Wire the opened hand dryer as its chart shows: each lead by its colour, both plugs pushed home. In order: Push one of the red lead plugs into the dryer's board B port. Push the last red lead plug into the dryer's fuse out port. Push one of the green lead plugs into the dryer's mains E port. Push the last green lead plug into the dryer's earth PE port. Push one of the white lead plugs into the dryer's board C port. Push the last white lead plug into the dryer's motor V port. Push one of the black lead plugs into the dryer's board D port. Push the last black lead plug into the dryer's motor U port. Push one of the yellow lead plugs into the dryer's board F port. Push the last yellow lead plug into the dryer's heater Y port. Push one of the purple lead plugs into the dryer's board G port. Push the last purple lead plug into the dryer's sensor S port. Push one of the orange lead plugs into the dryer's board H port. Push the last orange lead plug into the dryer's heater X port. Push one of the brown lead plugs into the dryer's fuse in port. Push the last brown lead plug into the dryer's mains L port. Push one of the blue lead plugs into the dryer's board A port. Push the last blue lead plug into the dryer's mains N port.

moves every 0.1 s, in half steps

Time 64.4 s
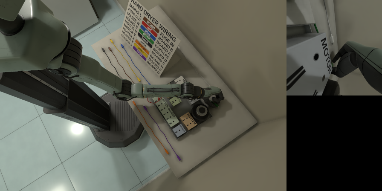C573 R584788319547570446575500566009t520536648i521577650m508553589r486549580e451743330

hold
Rt499504500i500496500
Rt499504500i500495500
Ri500495500
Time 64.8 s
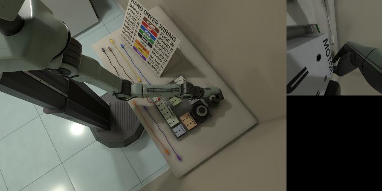C573 R584788320548570446575500566004t519540648i521574650m508553589r486549580e451743330

Rt500504500i501495500
Rt500504500i501493500
Rt501504499i501493498
Rt502517494i503481493m500500497r500500497
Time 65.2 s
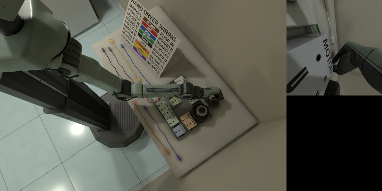C573 R584788320548570446575500566000t519543649i521571651m508553589r486549580e451743330

Rt504529487i506470485m500500496r500500496
Rt504532485i506467484
Rt504532486i506466484m500500496r500500497
Rm500500496r500500497
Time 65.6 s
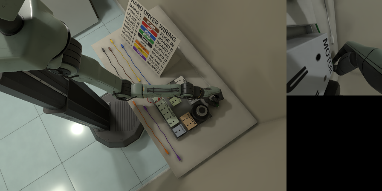C573 R584788320548570446575500566000t518546648i522569650m508553585r486549576e451743330

Rr500500497
Rt507530486m500500496r500501497
Rr500501497
R498502501i505467483m500500496r500501497
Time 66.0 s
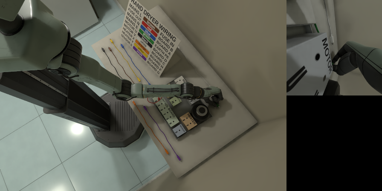C573 R584788319548569446575500566000t517546647i523569651m508553581r486549572e451743330

R498484501
R499460503t508530487m500501497r500501497
R500432500501502502500t509528489i505470486
R496416498506504506500t508522492i503476490m500501498r500501498
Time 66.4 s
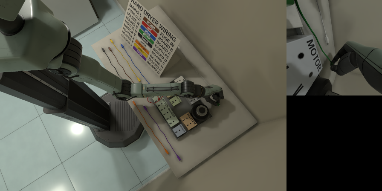C573 R584780320547570446575500566000t517545648i522569650m508554577r486551568e451743330

R485414498518508515500r500501499
R468422501531512523500t507528489i505473488
R437446508539512521500t507531487i506470486
R409474516544512515500t507533485i506468484
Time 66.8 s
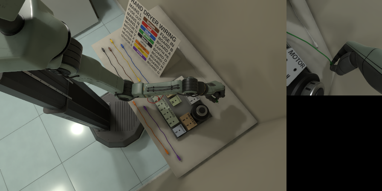C573 R578765321536583456579498561000t519544648i522569650m508554576r486552567e453742329

R400488517548512513500
R409486512552512515500
R423486498555512525500
R437486482558510533500
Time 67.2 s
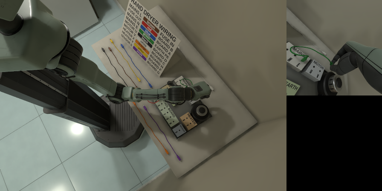C573 R556762325524596487585486551000t519545648i523569650m508554576r486552567e443745326

R443494469558508537500
R439506465556506541500
R433518475553504540500
R433526490552500539500
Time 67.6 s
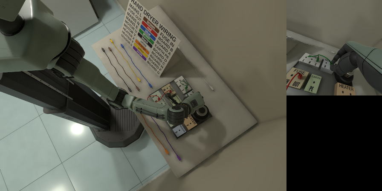C573 R542762320498596528591490541000t519545648i523569650m508554576r486552567e444744319

R439530500547498534500
R445530503539498530500
R458532505531498523500
R472536503524498516500t508530487i505470486
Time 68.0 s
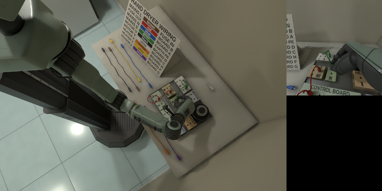C573 R528769322476577559592499540000t519545648i523569650m508554576r486552567e443744316

R487536501512500509500t507527489i504473488
R498534501t506521492i503478491
R503522501i504479492
R503508501500500500500t504515495i502485495
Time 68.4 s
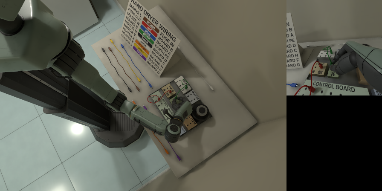C573 R526775322473573563592500540000t521544648i521569650m508554575r486552567e442744316

R500500500
Ri502484494
Rt502515495
R499500498501500497500
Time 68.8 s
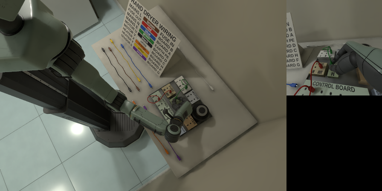C573 R526775322473572563592500540000t522544648i521569650m508554575r486552567e442744316

R497504495503500486500
R496508490506500480500
R497510495
R499510498t501517495i503483494
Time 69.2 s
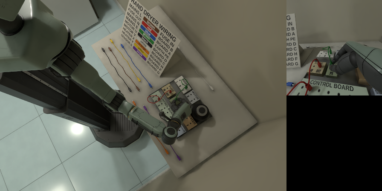C573 R526777321480573565591490540000t522544648i521569650m508554575r486552567e440745316

R500510500t501515495i503484494
R501512502
R498512501
R499512498t501517494i503483494
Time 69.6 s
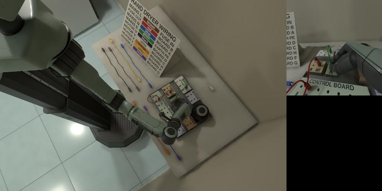C573 R526779321480573565591490540000t522544648i522569650m508554575r486552567e440745316

R500516500500500500500t501520493i503479492
R498518501t501523491i504476490
R498518504t501526489i504472488
R498518504t501529488i504469486
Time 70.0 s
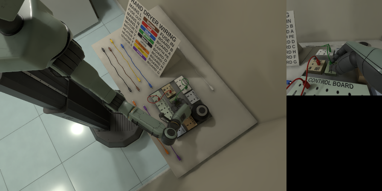C573 R526781320480573566591489540000t523545648i527569651m508554575r486552567e440745316

R499518503t502531486i501466483
R501500502t502529487
R498500501t501530486
Rt503530486
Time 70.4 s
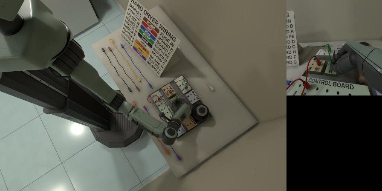C573 R526780321480573566591489540000t521546648i522570651m508554575r486552567e440745316

hold
hold
hold
R500500500
hold
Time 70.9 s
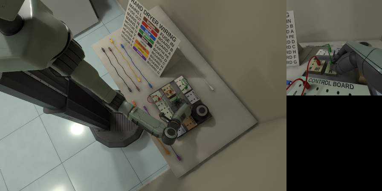C573 R526780321480573566591489540000t520546648i522570651m508554575r486552567e440745316

hold
hold
R500500500
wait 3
Rt504529487i506467484
Rt502514495i503484494
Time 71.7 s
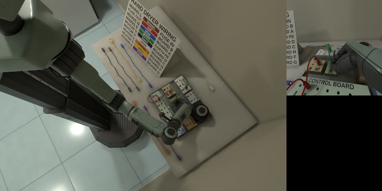C573 R526780321480573565591490540000t520546648i522570651m508554575r486552567e440745316

Rt500499500i499500500
Ri499500500
Ri499500500
Rt500500499i500500499
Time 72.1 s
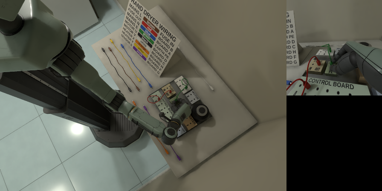C573 R526780321480573565591490540000t520544648i521572651m508554575r486552567e440745316

Rt500499500i500501500
Rt500495500i500505499m500500501r500499501
Rt500492500i500505499m500499506r500498506
Rt500493500i500503499m500499505
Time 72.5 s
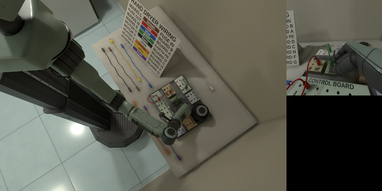C573 R526780321480573565591490540008t520538648i521577650m508553579r486550571e440745316

Rt499496501m500499509r500500508
R501488494m500500504r500499507
R503472486
R509454476494500499500i500499500m500500503r500499503
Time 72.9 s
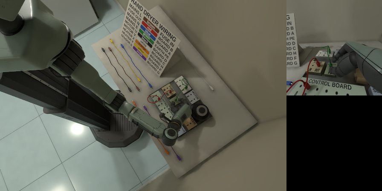C573 R526776319480573565591490540010t519536649i521577650m508553584r486549579e441744315

R515440472487498498500
R526434470473496498500r500500501
R537436468457496496500m500500503
R547440473445500491500
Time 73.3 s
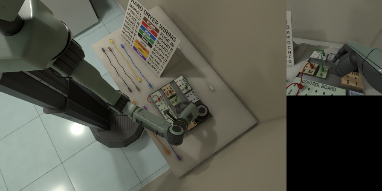C573 R533763311482588544590497543010t519536649i521576650m508552588r486549580e447742312

R556442484442504489500
R567452501441506484500
R576466517445506480500
R580486535449504478500
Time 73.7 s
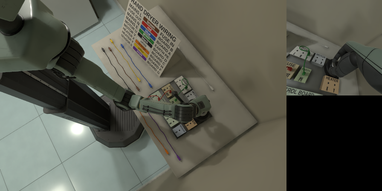C573 R549754310494600504592504538010t519536649i521576650m508553589r486549580e455740316

R584508552452504475500
R582524565454502474500
R576532571454502474500
R566538577453502477500
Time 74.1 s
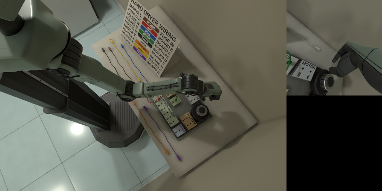C573 R565758321509596473594501535009t519536649i521576650m508553589r486549580e457740328

R552546581452500480500
R541554578454498482500
R535562572456494485500
R528564565464492487500
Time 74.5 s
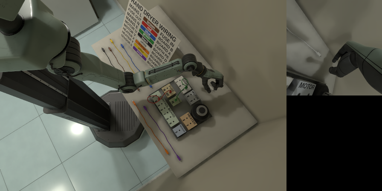C573 R576768336519579442594503535009t519536649i521576650m508553589r486549580e457740339

R523562561476492487500
R516556549487492490500
R511550533494492494500
R507540519498494497500
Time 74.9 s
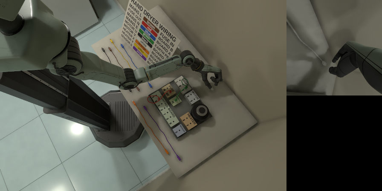C573 R581780347528569433592501540009t519536649i521576650m508553589r486549580e457740344

hold
hold
hold
hold
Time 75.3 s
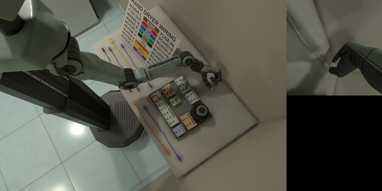C573 R581781347529569434591500540009t519536649i521576650m508553589r486549580e457740344

hold
R498520497
R497536495502500499500
R497534495
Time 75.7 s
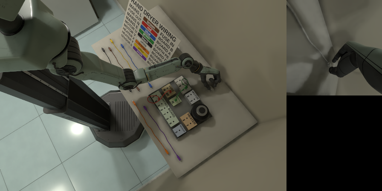C573 R581785347529569434592500540009t519536649i521576650m508553589r486549580e456740344

R499526498t500502500
R500514500t500505500i500496500
Rt500505500
Rt500505500
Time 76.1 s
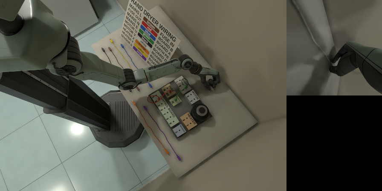C573 R581788347530569434591499540004t519540649i521574650m508553589r486549580e456740344

Rt500505500i500495500
Rt500505500i501495500
Rt500505500i501494500
Rt500505498i501493498
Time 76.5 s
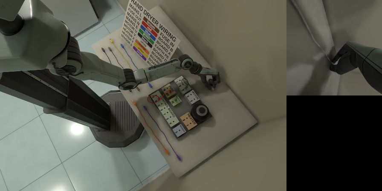C573 R581788347530569434591499541000t519544649i521572651m508553589r486549580e456740344

R499504498t502517493i503481493m500500497r500500497
Rt504529487i506470486m500500496r500500496
Rt504532485i506467484
Rt504531486m500500496r500500497
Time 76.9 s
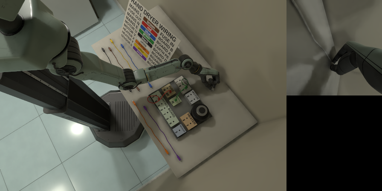C573 R581788347530569434591499541000t519546648i521570650m508553586r486549576e456740344

Rm500500496r500500497
Rr500500497
Rm500500496r500501497
Rm500500496r500501497
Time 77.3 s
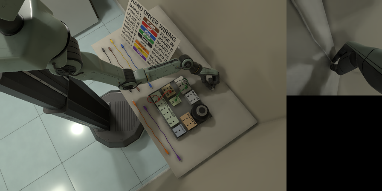C573 R581788347530569434591499540000t519547648i523571650m508553581r486549572e456740344

hold
R497502499m500500497r500501497
R497484499
R499462494503500501500i505467484m500501498r500501497
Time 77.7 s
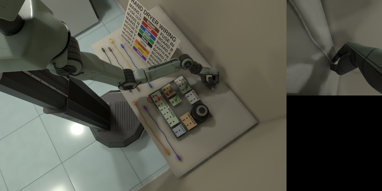C573 R581785346530570435591499541000t519547648i523570650m508553577r486550569e456740343

R505434481507504496500t504527488i504470486m500501498r500501498
R505418466512510493500t504521492i503476490r500501498
R503400470517512490500t503514495i502483494m500501498r500501499
R499386479518510487500t504518494i503480492m500500499
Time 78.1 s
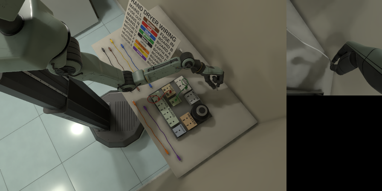C573 R581766341531574440593489534000t520546648i522571650m508554575r486552567e455741341

R495378491517510482500t504521492i503476490
R490376499518508480500t504525490i504473489m500500501
R483376496518508480500t505529488i505471487
R479378489519510481500t505531486i506468485
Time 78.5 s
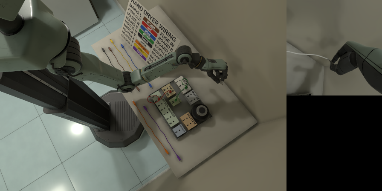C573 R578739340539577449592471526000t520546648i523570650m508554575r486552567e455741340

R480386475517510482500t505531486i504468484
R481396465516510483500
R484414463515510486500
R487430463513510490500
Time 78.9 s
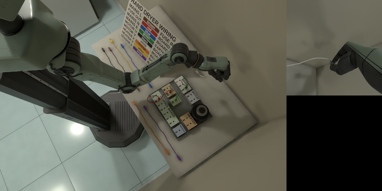C573 R574718333545578456589457515000t520546648i521570650m508554575r486552567e457740339

R487442463511510491500
R489448462510508489500t505525490i505474489
R488448458512508488500t504518494i503481493m500500499r500501499
R487442449514508489500t503514496i502486495
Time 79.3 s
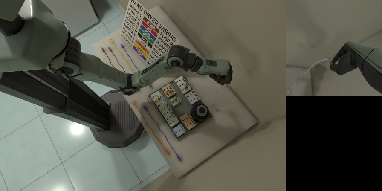C573 R572706324549578460586449505000t520545648i521570650m508554575r486552566e460739336

R481432439520508487500r499500500
R474422431526506484500t503515495r500499501
R467420431530502484500
R459428434531500486500t503517494i503484494m500500501
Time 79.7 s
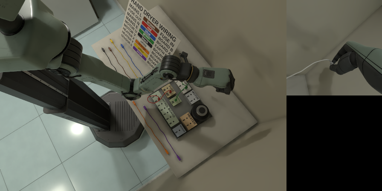C573 R566689310557579475579440491000t520545649i521570650m508554575r486552567e465737328

R453442435530494488500t503520492i503480492
R447458436530490491500t504524490i505475490
R443480434527490498500t504527488i505472488
R439500432523490503500t504530487i504469486
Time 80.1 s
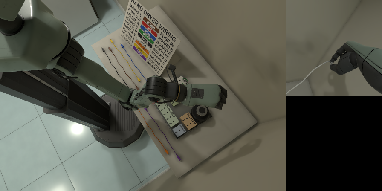C573 R555682299562578493577438484000t520547648i529570651m508554575r486552567e464735314

R435512429519490505500t505530486i499467483
R427518427516492507500t508530487
R422522426512494509500i504467484
R415526426510496508500
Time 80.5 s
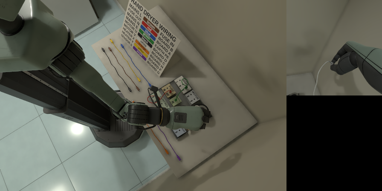C573 R537686281558581508581444482000t518546648i522570650m508554575r486552567e455736301

R409530424509500506500
R406530427507500507500
R400530432508500509500t508531486i506468485
R397528436508502509500
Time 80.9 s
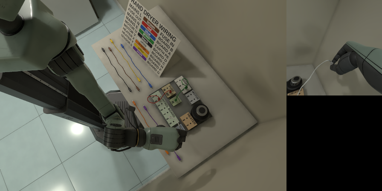C573 R515692266555583512583448478000t519546648i522570650m508554575r486552567e441739294

R395530440508502509500
R394534443511500510500
R397542446517498508500
R399550450523496507500
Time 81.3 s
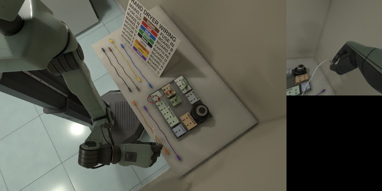C573 R492700255551583521585455474000t520546648i522570650m508554575r486552567e428740291

R403554454525494503500
R410556457526494500500
R424566464526496500500
R439576474524498501500
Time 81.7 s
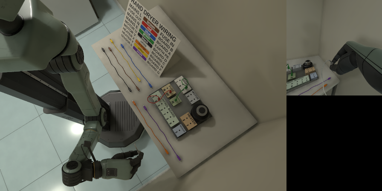C573 R473713247551577538586459468000t520546648i522570650m508554575r486552567e418741293

R456584485520500502500
R468588494515502505500
R485588509510500508500
R503588524509496511500
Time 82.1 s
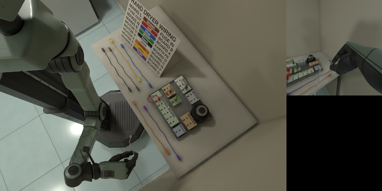C573 R467729247550574546586464464000t520546648i522570650m508554575r486552567e415744302

R526580543510492513500
R547568561511488514500
R561552580511484514500
R566538593511480514500
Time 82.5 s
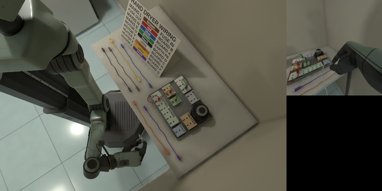C573 R478746263535573558593478471000t520546648i522570650m508554575r486552567e419747312

R570530603511478514500
R572526610512478512500
R567528614510478513500
R561530615507480512500
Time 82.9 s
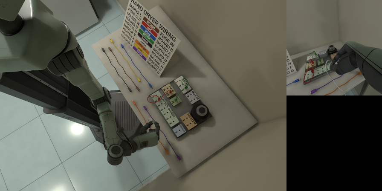C573 R492752287516571568599490487000t520546648i522570650m508554575r486552567e421748321

R550536612506482510500
R539546610504484510500
R531552596500488507500
R528556579499490506500
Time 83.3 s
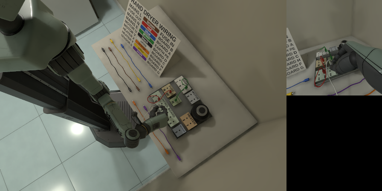C573 R500763310502571570600498499000t520546648i522570650m508554575r486552567e417749331

R521556557498494504500
R513554537497496502500
R506546517
R501538506
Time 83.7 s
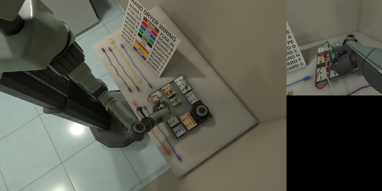C573 R502774317498572569600500503000t520546648i522570650m508554575r486552567e414749334

R500524500
Rt506530487i506470486
Rt505523491i504476490m500500499
Rt504515495i503484494r500501499
